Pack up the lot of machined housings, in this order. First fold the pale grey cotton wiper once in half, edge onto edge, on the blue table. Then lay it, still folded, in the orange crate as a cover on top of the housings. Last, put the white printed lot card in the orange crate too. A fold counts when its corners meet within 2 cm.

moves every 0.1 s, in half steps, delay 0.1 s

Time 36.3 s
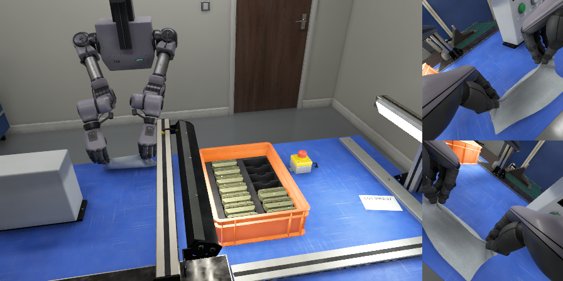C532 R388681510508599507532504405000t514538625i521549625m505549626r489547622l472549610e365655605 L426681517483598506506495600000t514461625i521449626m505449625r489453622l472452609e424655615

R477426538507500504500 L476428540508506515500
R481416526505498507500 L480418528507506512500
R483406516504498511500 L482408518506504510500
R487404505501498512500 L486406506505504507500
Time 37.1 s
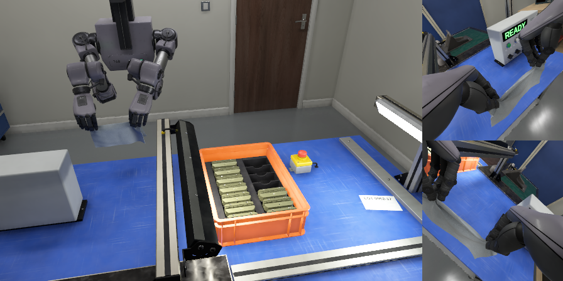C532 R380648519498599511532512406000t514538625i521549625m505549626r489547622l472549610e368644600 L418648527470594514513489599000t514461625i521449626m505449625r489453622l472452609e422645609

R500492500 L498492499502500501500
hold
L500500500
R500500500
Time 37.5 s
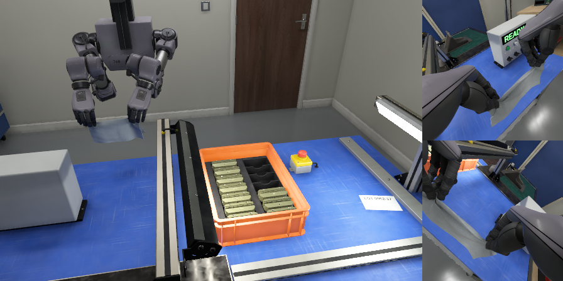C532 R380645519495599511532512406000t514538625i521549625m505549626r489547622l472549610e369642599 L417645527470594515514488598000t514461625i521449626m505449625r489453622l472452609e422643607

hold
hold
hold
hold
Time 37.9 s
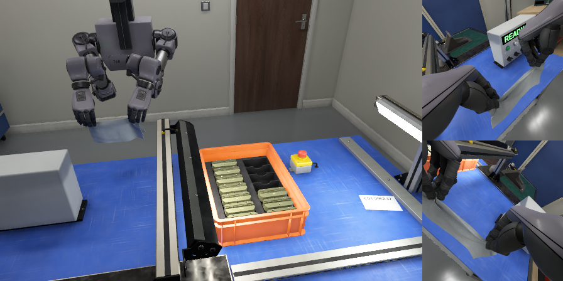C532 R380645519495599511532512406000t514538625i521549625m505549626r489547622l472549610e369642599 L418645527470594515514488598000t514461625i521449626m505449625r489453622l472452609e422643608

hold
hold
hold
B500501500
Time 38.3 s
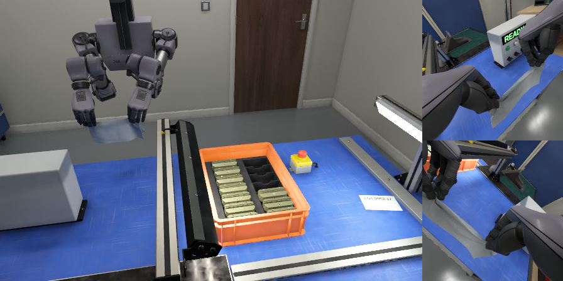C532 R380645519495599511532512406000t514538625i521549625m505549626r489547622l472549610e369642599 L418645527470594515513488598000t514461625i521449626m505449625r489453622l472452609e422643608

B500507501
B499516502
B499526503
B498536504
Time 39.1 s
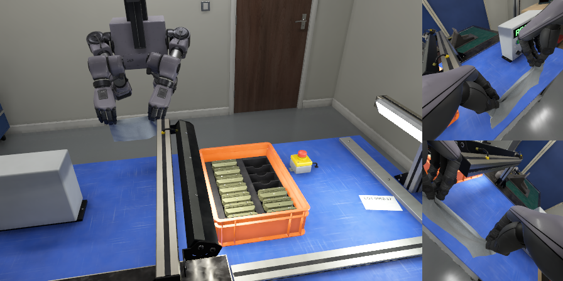C532 R403645524495599511533512406000t514538625i521549625m505549626r489547622l472549610e390642603 L440645532470594515512488599000t514461625i521449626m505449625r489453622l472452609e444643612

B497566508
B497570508
B496571507
B496571507
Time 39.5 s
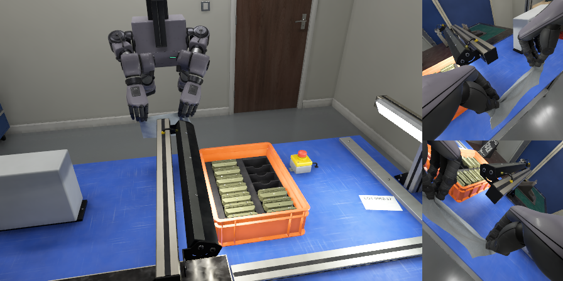C532 R433645530495599511535512407000t514538625i521549625m505549626r489547622l472549610e419642608 L471645539469594514510488599000t514461625i521449626m505449625r489453622l472452609e472643619

B497568508
B497563508
B497559507
B497553505
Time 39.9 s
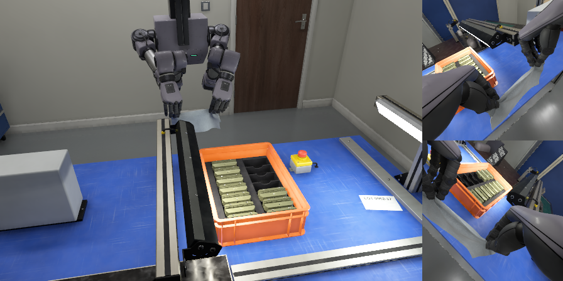C532 R465645537495599511537512408000t514538625i521549625m505549626r489547622l472549610e449642615 L502645547469594513508488599000t514461625i521449626m505449625r489453622l472452609e502643627

B498545505
B499537504
B499527503
B499518502
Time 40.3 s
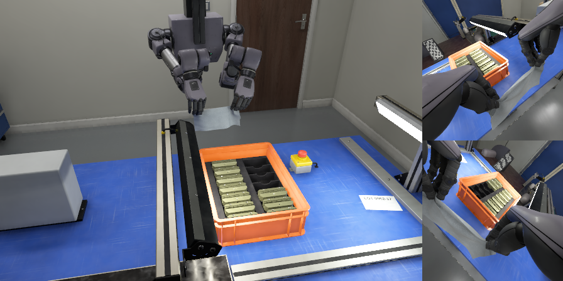C532 R487645542494599511539512409000t514538625i521549625m505549626r489547622l472549610e470642620 L524645553469594513506488599000t514461625i521449626m505449625r489453622l472452609e523643633

hold
B504503499
B513503497
B524506494
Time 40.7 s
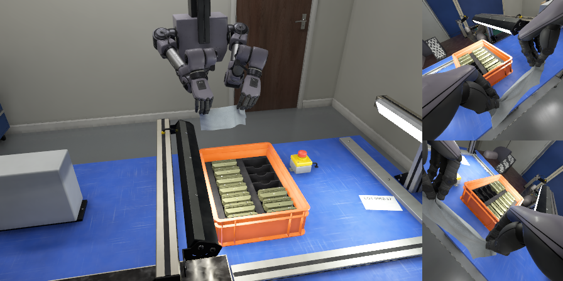C532 R492645544494599511539513409000t514538625i521549625m505549626r489547622l472549610e475642621 L529645554469594513506488599000t514461625i521449626m505449625r489453622l472452609e527643634

B533509492
B542512490
B550514489
B557516487
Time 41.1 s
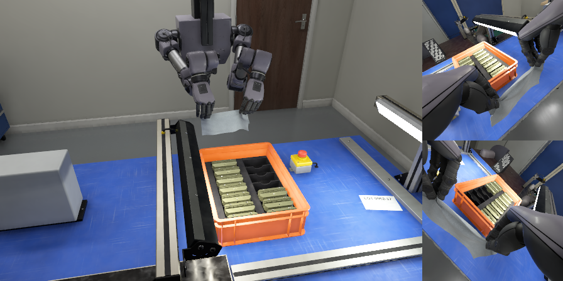C532 R495645531495599511537512408000t514538625i521549625m505549626r489547622l472549610e479642610 L532645541469594513508488599000t514461625i521449626m505449625r489453622l472452609e532643621

B561517486
B565517485
B566517485
B567517484
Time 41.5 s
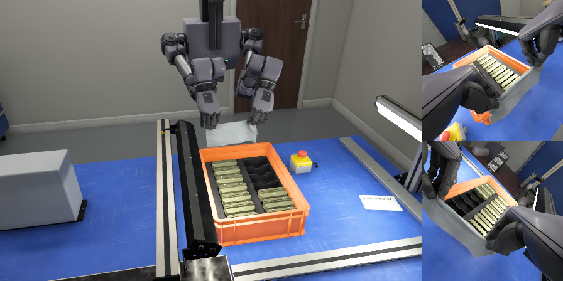C532 R500645507495599511533512406000t514538625i521549625m505549626r489547622l472549610e488642586 L538645516470594515512488599000t514461625i521449626m505449625r489453622l472452609e541643596

B567518484
B563517486
B559516487
B552514488
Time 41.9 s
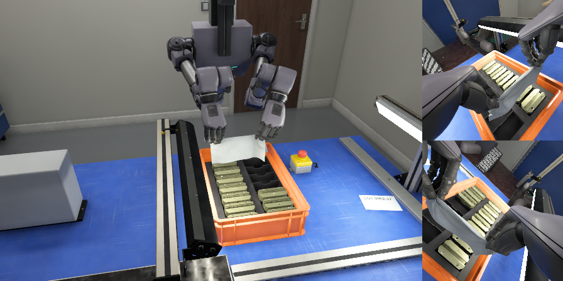C532 R505644481496599511529512405000t514538625i521549625m505549626r489547622l472549610e496642560 L542645488470594516516488598000t514461625i521449626m505449625r489453622l472452609e549643568

B545512489
B538510491
B528507493
B518505496
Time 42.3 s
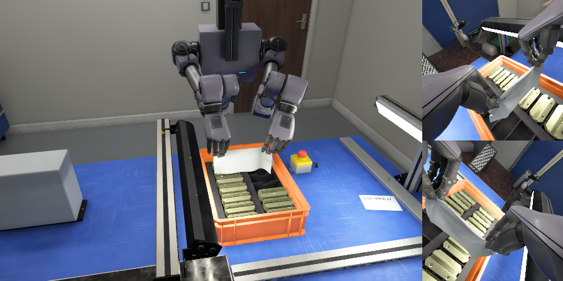C532 R507644462496599512526512404000t514538625i521549625m505549626r489547622l472549610e501642542 L545644467471594517520489597000t514461625i521449626m505449625r489453622l472452609e554643548

B508502498
hold
hold
hold
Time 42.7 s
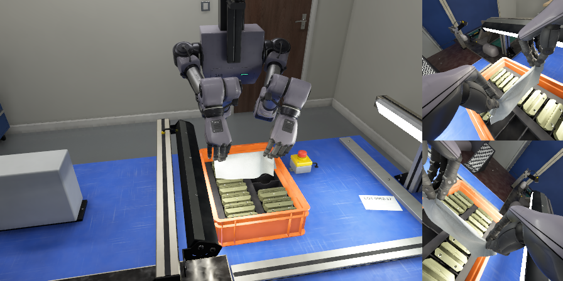C532 R507645457496599512525512404000t514538625i521549625m505549626r489547622l472549610e502642537 L545645463471594517520488597000t514461625i521449626m505449625r489453622l472452609e556643542

hold
hold
hold
hold
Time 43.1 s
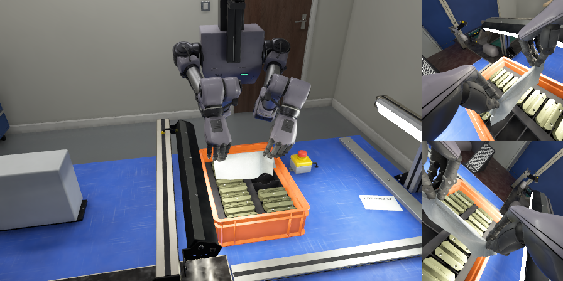C532 R507645458496599512525512404000t514538625i521549625m505549626r489547622l472549610e502642538 L545645463471594517520488597000t514461625i521449626m505449625r489453622l472452609e555643543

hold
hold
hold
hold
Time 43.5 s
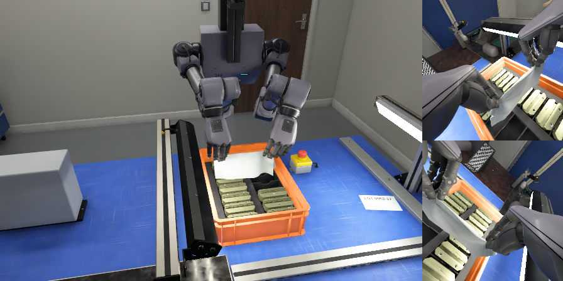C532 R507645458496599512525512404000t514538625i521549625m505549626r489547622l472549610e502642537 L545645463471594517520488597000t514461625i521449626m505449625r489453622l472452609e555643543

hold
hold
hold
hold
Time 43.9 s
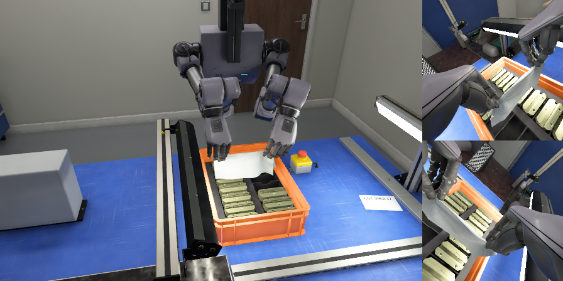C532 R507645458496599512525512404000t514538625i521549625m505549626r489547622l472549610e502642537 L545645463471594517520488597000t514461625i521449626m505449625r489453622l472452609e555643543

hold
hold
R500502500 L502502501
R507514505506500500500 L507512505504502495500
R514528508510498502500 L511526509507504488500
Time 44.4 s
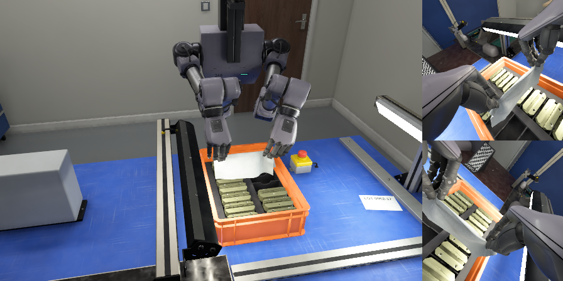C532 R507645458496599512525512404000t514538625i521549625m505549626r489547622l472549610e502642538 L545645463471594517520488597000t514461625i521449626m505449625r489453622l472452609e556643543

R521540502512498503500 L516540504509506484500
R523548492513498501500 L519550497509506484500
R520546471 L519548473505504489500
R515542452500500500500 L515542452499502493500
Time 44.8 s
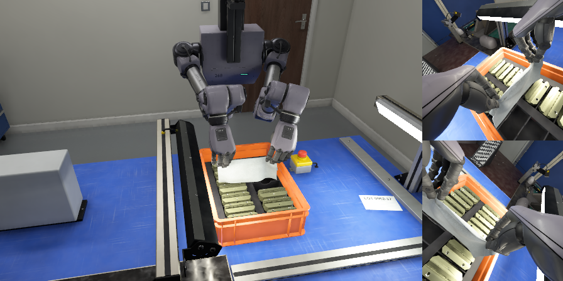C532 R510651459495598519526520405000t514538625i521549625m505549626r489547622l472549610e503642538 L548651464480595523522482596000t514461625i521449626m505449625r489453622l472452609e556644543

R512536444494500500500 L510534444493500495500
R507534445490500498500 L507534447490500498500
R506536448486500497500 L507536451487500499500
R507536451484500498500 L509538452486500498500
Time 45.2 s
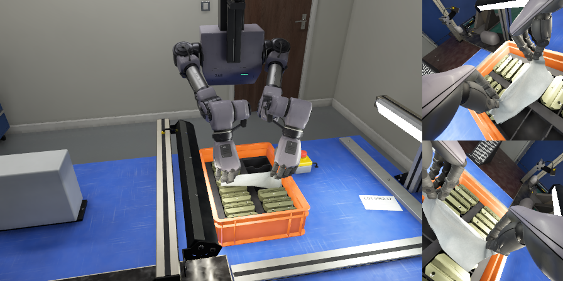C532 R514661448495598519526519405000t514538625i521549625m505549626r489547622l472549610e500639535 L551661453485597521523482596000t514461625i521449626m505449625r489453622l472452609e560640540

R507536455484502498500 L507534455484500498500
R506532459484502498500 L506530457484500498500
R505526465486500497500 L505526465486498498500
R505522467486500497500 L506522470487498499500
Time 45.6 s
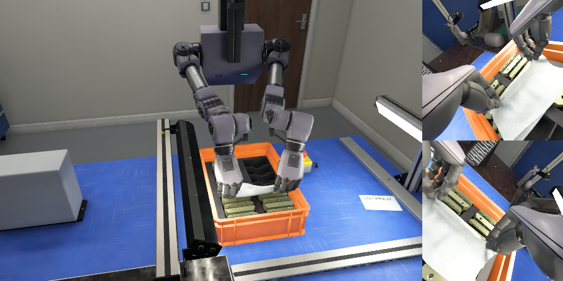C532 R515669438496600509526509404000t514538625i521549625m505549626r489547622l472549610e499638534 L553668444486598512523491597000t514461625i521449626m505449625r489453622l472452609e562639539

R503518471488500497500 L504520474487500499500
R503516477490500498500 L503516477490500498500
L502510486
R502504496
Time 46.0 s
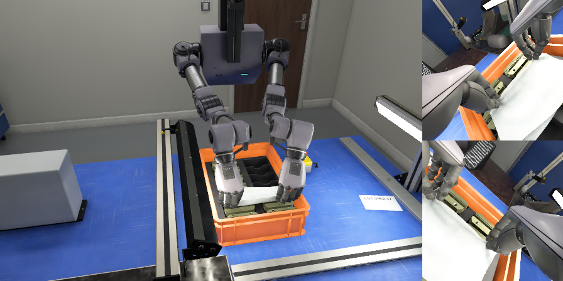C532 R516673432498600501526501404000t514538625i521549625m505549626r489547622l472549610e498636533 L554673438487599504523499597000t514461625i521449626m505449625r489453622l472452609e563638538

R501500498497500501500 L500500500498500499500
L500500500
hold
hold
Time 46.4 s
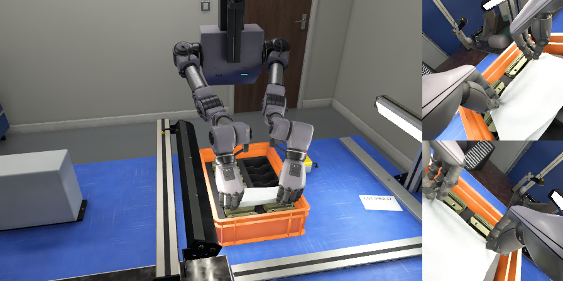C532 R516673431498600499526500403000t514538625i521549625m505549626r489547622l472549610e498637533 L554673437488599503522500597000t514461625i521449626m505449625r489453622l472452609e563638538

Rt502512496i500496498m500499498r500504500l499504500 Lt502489496i500506498m500500499r500496500l499496500
Rt501501498i501506500m500508499r499505499l498508500 Lt502500498i501493501m500493500r499493500l498490500
Rt501494499i501511501m500511500r498518502l497514500 Lt501507499i501490500m500489500r498482502l497487500
Rt501493500i501513500m500512500r499513501 Lt501509500i501489500m500490500r499487501l498492500
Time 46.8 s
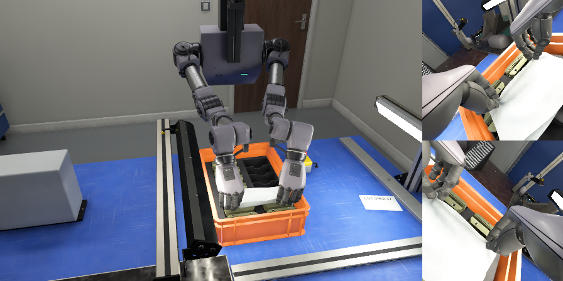C532 R516673431498600499526500404000t515538624i521552626m505553625r489551621l470554610e498637533 L554673437488599503522500597000t515460624i521446626m505445625r489448622l470445609e563638538

Rt500493500i501510499r499507499 Li501492499r499493499l499494500
Rt500497500i500504499r500502498l499503500 Li500497499r500499499l499496500
Ri500501500r500501499
Rt500498500i500501500m500502500r500503500l500502500 Lt500501500r500499500
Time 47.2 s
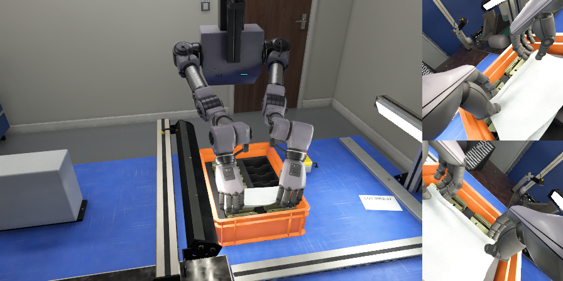C532 R516673431498600499526500404017t515531624i522563625m505563625r488562621l468564610e498637533 L554673437488599503522500597017t515469625i522437625m505437625r488438622l469437609e563638538

Rt500495500i500505500m500505500r500505500l499505500 Lt500504500i500496500m500496500r500495500l499496500
Rt500494500i501506500m500506500r499506500l499505500 Lt500506500i501494500m500494500r499493500l499494500
hold
hold
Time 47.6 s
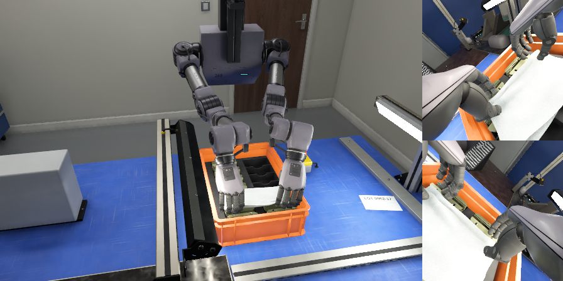C532 R516673431498600499526500404027t515526624i522568625m505568625r487568621l467569610e498637533 L554673437488599503522500597026t515473625i522432625m505433625r487432622l467432609e563638538

Rl500501500
R500498500 L500498500
R500488500 L500486500
R499474502 L499472502
R500462504 L498462504
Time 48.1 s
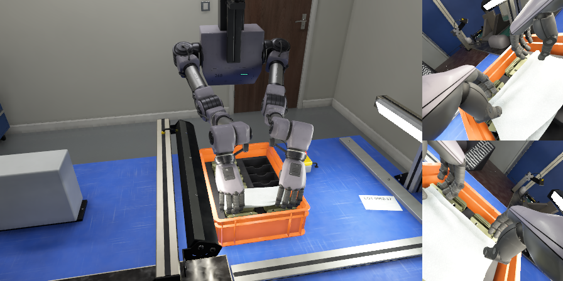C532 R516672431498600499526500403029t515525624i522569625m505569625r487569621l467570610e498636533 L554672437488599503522500597029t515475624i522431625m505431625r487430622l467430609e563637538

R499456508 L499458508
R498448516 L498448516
R495440524 L497438524
R495430535 L495430535
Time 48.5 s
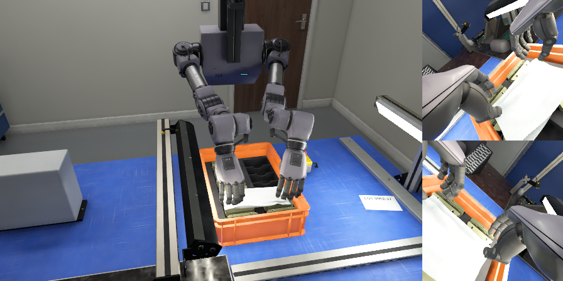C532 R516663433498600499526499404029t515525624i522569625m505569625r487569621l467570610e499636533 L554663439488599503522500597029t515475624i522431625m505431625r487430622l467430609e562637538

R493424543 L493424543
R493426543 L493428543
R492430540 L494432541
R494448530 L494448530
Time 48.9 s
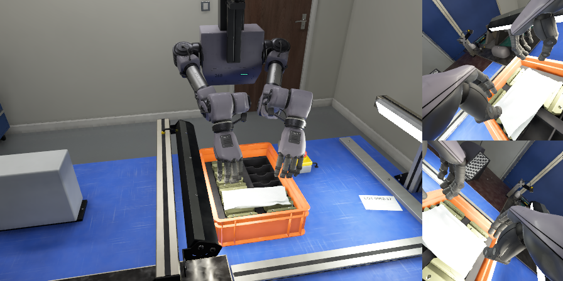C532 R515648441498600498526499403029t515525624i522569625m505569625r487569621l467570610e501637535 L553647447488599502522501598029t515475624i522431625m505431625r487430622l467430609e559638539

R496464520 L495464522
R498482510 L498484510502500501500
hold
hold
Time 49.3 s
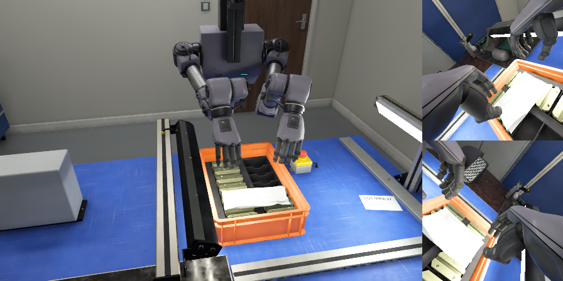C532 R514640446498600499526499403029t515525624i522569625m505569625r487569621l467570610e502636535 L552640452488599503522500597029t515475624i522431625m505431625r487430622l467430609e557637539

hold
Lt500501500i500498501
Lt500509501i501489502m500494501r500505497l500501500
Lt500522501i502480502m500482502r502522484l503514495
Lt500530500i503471499m500473502r502528467l506530479
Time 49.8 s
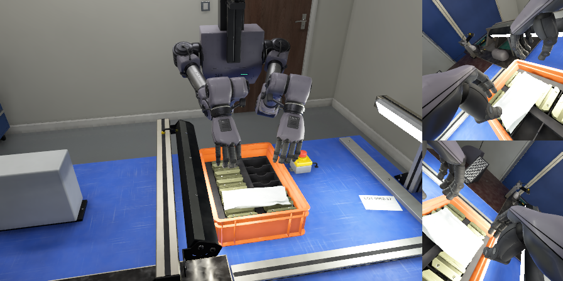C532 R514639446498600499526500403029t515525624i522569625m505569625r487569621l467570610e502636535 L552640452487599503522500597034t515477625i523427626m505430625r487432621l467430609e557637539

Lt500527498i502475497m500472500r501522454l505530461
Lt500517497m500480498r500506465l502514461
Lr500501482l500503476
Lr500501494
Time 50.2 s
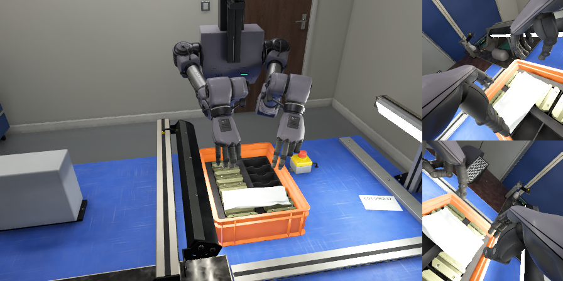C532 R514639446498600499526500403029t515525624i522569625m505569625r487569621l467570610e502636535 L552640452488599503522500597096t515509624i526396625m505398627r489461574l473464571e557637539

Lr500500496l500500495
L508504501t500497501i499506501m500503500
L524514503499498497500t500496501i499507501m500505500
L550528505499498493500t500493502i499509501m500508500
